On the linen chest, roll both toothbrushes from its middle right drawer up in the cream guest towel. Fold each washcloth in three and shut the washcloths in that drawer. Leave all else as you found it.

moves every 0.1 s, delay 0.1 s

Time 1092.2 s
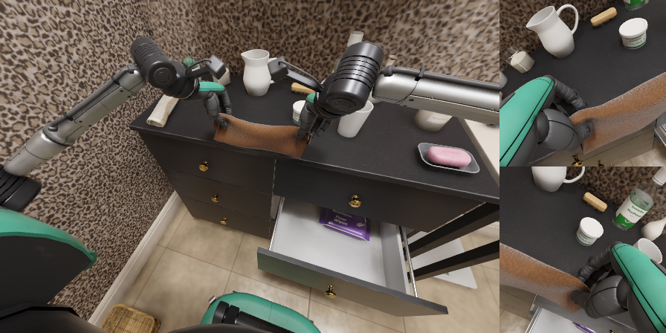C551 R528576342480598507531500595005t516538624i521558625m504558624r488554622l473556609e599533268 L483579356520598494469500405004t517460623i522441625m504441624r487445622l473444609e394558292 E518542

B499438501
B499443501
B499449501
B500457501
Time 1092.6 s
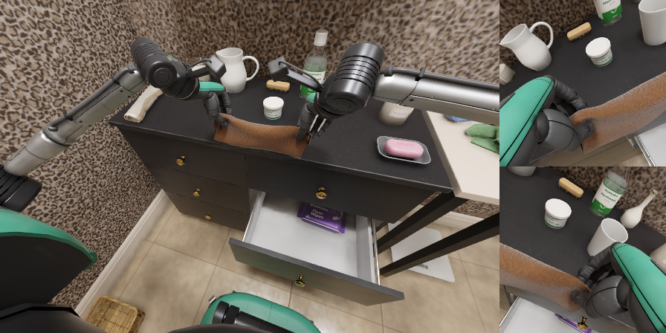C550 R528576342480598507531500595005t516538624i521558625m504558624r488554622l473556609e599533267 L482579356519598494469500405004t517460623i522441625m504441624r487445622l473444609e394558293 E518542

B500467500
B500478500
B499489500
hold
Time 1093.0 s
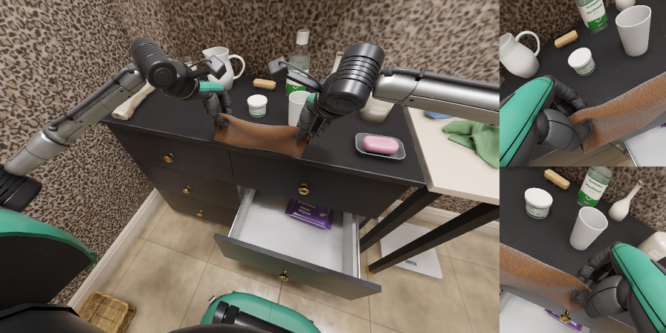C550 R528576342480598507531500595005t516538624i521558625m504558624r488554622l473556609e601533267 L482579356519598494469500405004t517460623i522441625m504441624r487445622l473444609e395558292 E518542

hold
hold
hold
hold
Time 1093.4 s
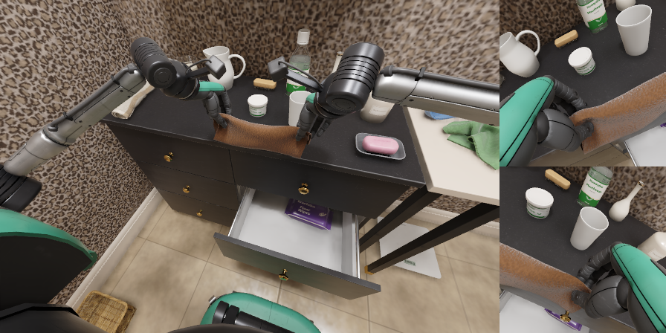C551 R528576341480598507531500595005t516538624i521558625m504558624r488554622l473556609e603533266 L483579356520598494469500405004t517460623i522441625m504441624r487445622l473444609e397558291 E518542

hold
R499499500
hold
hold
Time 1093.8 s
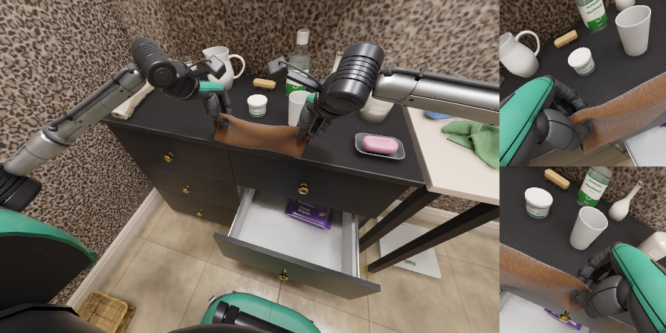C550 R528576342480598507531500595005t516538624i521558625m504558624r488554622l473556609e603533267 L483579356520598494469500405004t517460623i522441625m504441624r487445622l473444609e397558291 E518542

hold
E497504
E485523
E468549
E454569
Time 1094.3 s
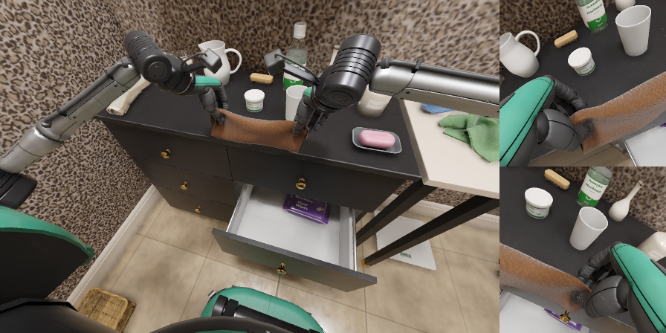C553 R525575343480598506528500596005t516538624i521558625m504558624r488554622l473556609e601532270 L479578356520598494472500404004t517460623i522441625m504441624r487445622l473444609e395557289 E516544

E454568
E468547
hold
hold
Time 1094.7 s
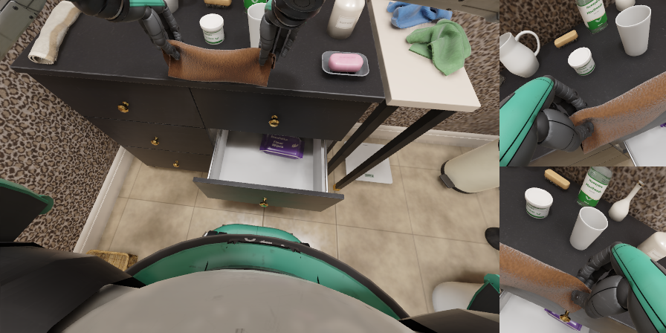C568 R506571349479598503511500599005t516538624i521558625m504558624r488554622l473556609e594528290 L459574355520598498488500401004t517460623i522441625m504441624r487445622l473444609e387554274 E507559

hold
hold
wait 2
R503500495 L503500495
R507500489 L507500490
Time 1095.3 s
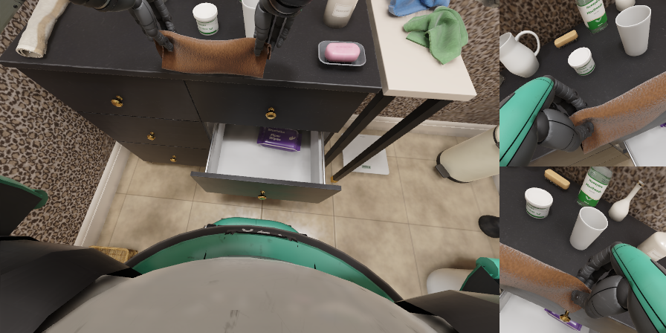C569 R505571349479598502510500599005t516538624i521558625m504558624r488554622l473556609e593528292 L457574354521598498490500401004t517460623i522441625m504441624r487445622l473444609e387554273 E506560

R511502483 L512501483
R514503478499500499500 L515502479500500501500
R518506476 L518504476
R520509475 L520507476
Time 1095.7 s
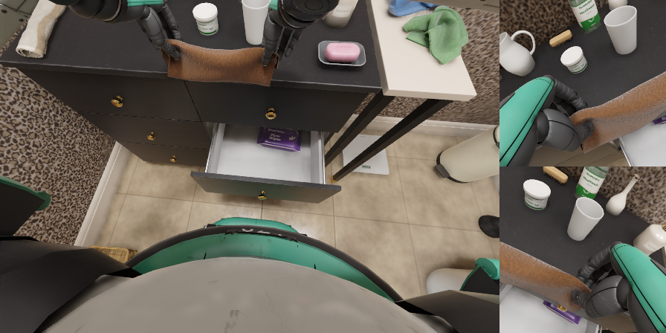C569 R510572342480598502510500599005t516538624i521558625m504558624r488554622l473556609e598528288 L462575347520598498490500401004t517460623i522441625m504441624r487445622l473444609e386554272 E506560

R520512478 L522509479499501501500
R520513482499500500500 L522511483
R521517486498500500500e518503483 L522515487498500501500
R523521487497500500500 L522521489498500500500
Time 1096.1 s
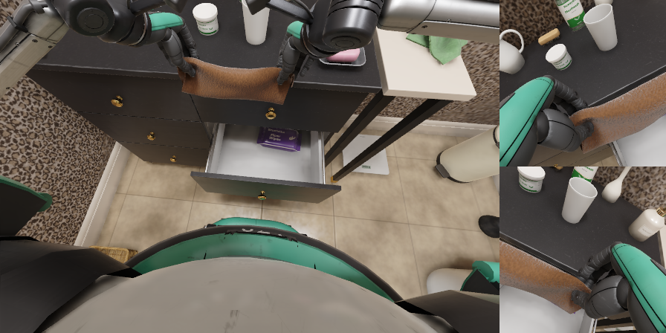C569 R518577334480598502510500599005t516538624i521558625m504558624r488554622l473556609e607531281 L471579339519598498489500401004t517460623i522441625m504441624r487445622l473444609e388557273 E506560

R523525488497500500500 L522526490498500500500
R522529489 L521529490498500500500
R519531491498500500500 L519531492498500500500
R517531493498500500500 L517532494498500500500
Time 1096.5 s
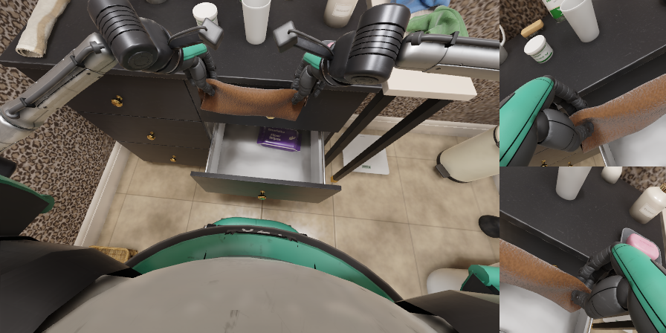C569 R527588329480598499511503599005t516538624i521558625m504558624r488554622l473556609e614534273 L480590334518598495489497401004t517460623i522441625m504441624r487445622l473444609e394564275 E506560

R514531495498500500500 L513532497498500500500
R511531497498500500500e503508493 L509531498498500500500t502473487
R508532498497500500500e501507497 L507531499498500500500
R507531499e499508498 L506531499498500500500
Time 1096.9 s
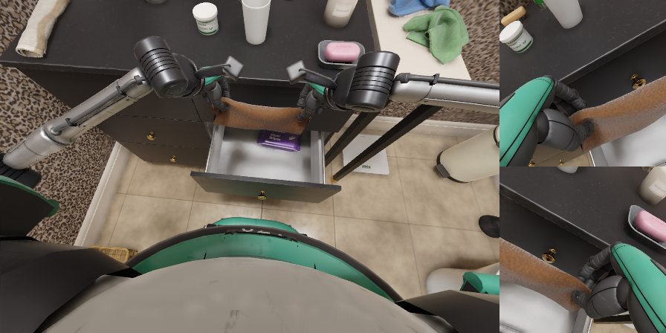C569 R533602328480598496511506599005t516538624i521558625m504558624r488554622l473556609e617538268 L485603333518598492489494401004t517460623i522441625m504441624r487445622l473444609e398570274 E506560

R506532499498500500500 L506532500498500500500r500501500
R506532499498500500500 L506532500498500500500
R506534498498500500500 L504533500498500501500
R505534499498500500500 L504534500498500501500
